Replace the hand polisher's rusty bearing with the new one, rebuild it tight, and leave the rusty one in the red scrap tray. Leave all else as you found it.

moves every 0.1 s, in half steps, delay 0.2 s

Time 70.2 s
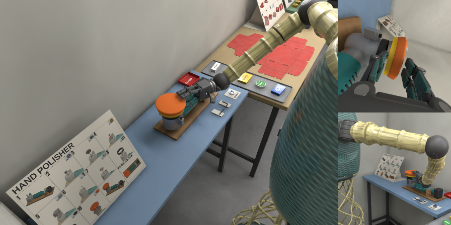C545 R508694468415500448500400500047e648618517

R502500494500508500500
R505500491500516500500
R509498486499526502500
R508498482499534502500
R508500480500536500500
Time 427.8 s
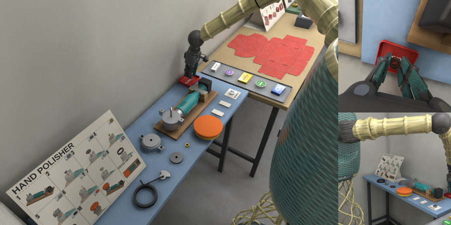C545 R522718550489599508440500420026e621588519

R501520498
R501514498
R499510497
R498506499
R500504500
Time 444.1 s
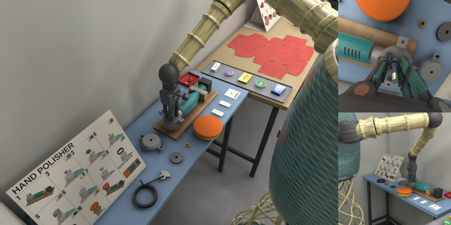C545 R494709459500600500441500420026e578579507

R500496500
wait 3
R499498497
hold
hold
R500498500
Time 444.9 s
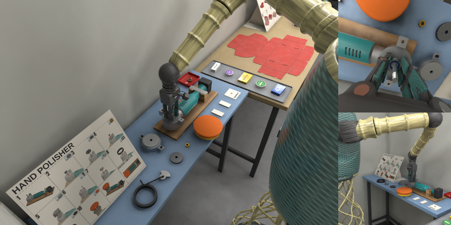C545 R494708459500600500441500420026e578579507

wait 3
R501504498
R501506498500500500515
R500504500500500500510
hold
hold
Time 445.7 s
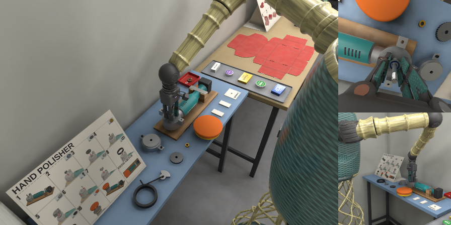C545 R494708459500600500441500420029e578579507

hold
R500498500
R500496500
R501494498
R501494498
hold
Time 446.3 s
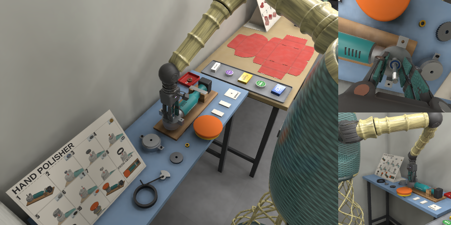C545 R494708459500600500441500420036e578579507

hold
R500500500500500500464
hold
hold
hold
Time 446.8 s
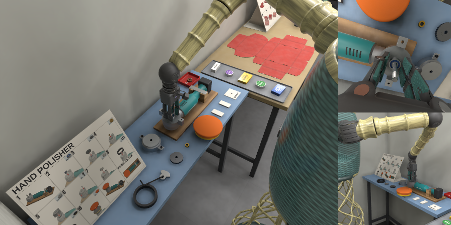C545 R494708459500600500441500420036e578578507

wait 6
R500502500
R500504500
R500508500
R501512498
R501516498
R501520498
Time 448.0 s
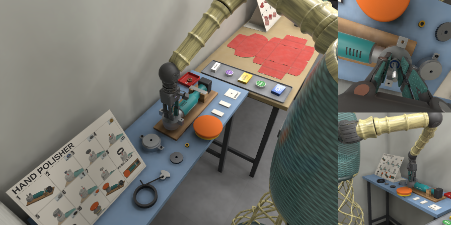C545 R494708459500600500441500420026e578578507

R501522498
R501522498
hold
hold
hold
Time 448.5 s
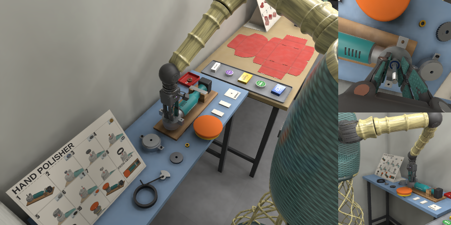C545 R494708459500600500441500420026e578579507

R501512498
R501508498
R501502498
R501498498
hold
hold
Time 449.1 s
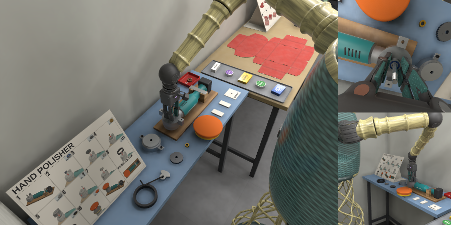C545 R494709459500600500441500420026e578579507

R501496498
R501494498
hold
hold
hold
R501504498
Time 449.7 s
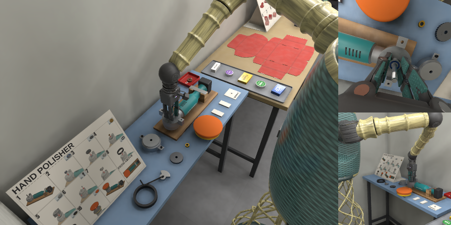C545 R494708459500600500441500420026e578578507

R501508498
R500510500
R500508500
hold
hold
hold
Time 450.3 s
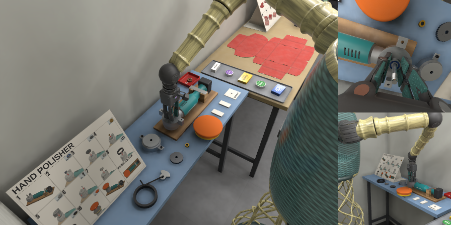C545 R494709459500600500441500420026e578579507

R500506500
R500502500500500500518
hold
R500500500
R500498500
R498494499500500500489
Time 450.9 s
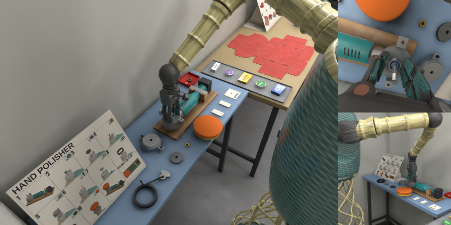C545 R494709459500600500441500420044e578579507

R498478499
R500464500
R501466498500500500511
R501476498
R500488500
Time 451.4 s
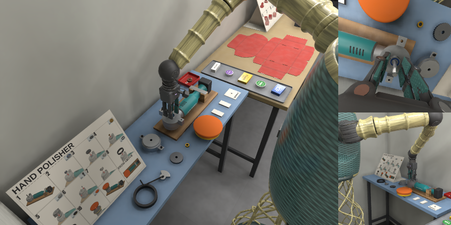C545 R494704459500600500441500420033e579576507

hold
hold
R501500498
hold
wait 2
R500484500500500500504
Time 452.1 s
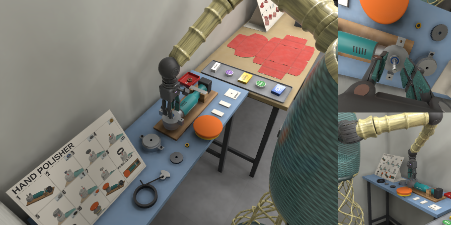C545 R494701459500600500441500420044e580574507

R501464498500500500511
R501446496
R504444487500500500505
R505470458
R507504425501500498505
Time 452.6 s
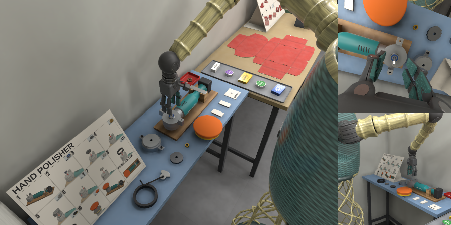C545 R495693459500600500441500420058e582570507

R505522405e445510481
R504524401500500500505e442514478
R507526404
R511528405498500499505
R510528407
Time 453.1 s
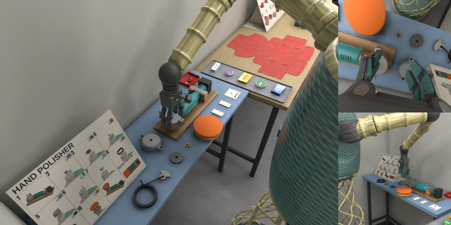C545 R496694440500600500441500420071e573569503

R508532413
R507552431
R506572454
R506580473
R502570486e476554490
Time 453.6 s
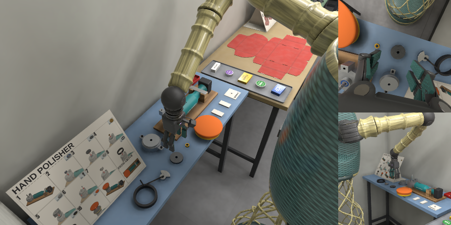C545 R498704417501600500440500420076e556575494

R500550492e487542496
R501530496e492526498
R500514500e496510499
Re500504500
hold
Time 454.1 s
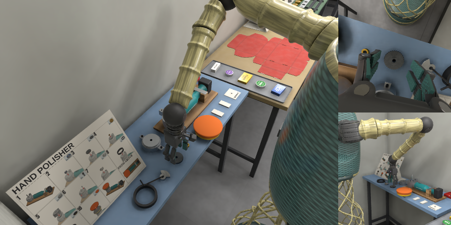C545 R499720412501600500441500420076e549587491

hold
hold
hold
R500506500500500500503
R502512501500500500495
R503520499
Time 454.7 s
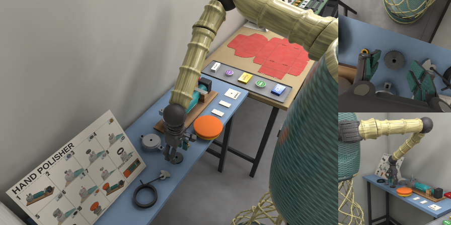C545 R499721413500600500441500420076e549587491

R501524498500500500491
R500522500
R500516500
R500508500
hold
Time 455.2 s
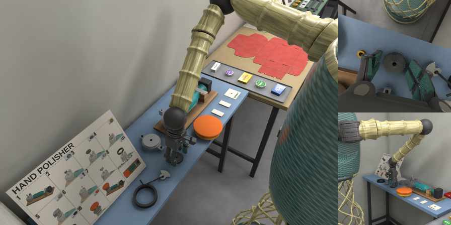C545 R499726413501600499440500420070e548590491

hold
R500498500502500501460
R500500500502500501460
R500500500500500500460
R500500500500500500490
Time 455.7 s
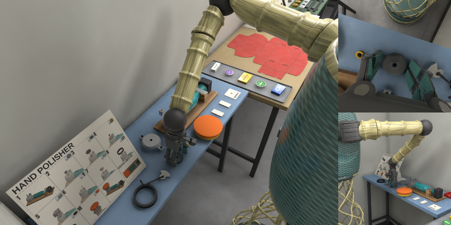C545 R499727413500600500440500420064e548591490

R500500500500500500490
R500500500500500500490
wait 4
R500490500
R500480500
R500468500
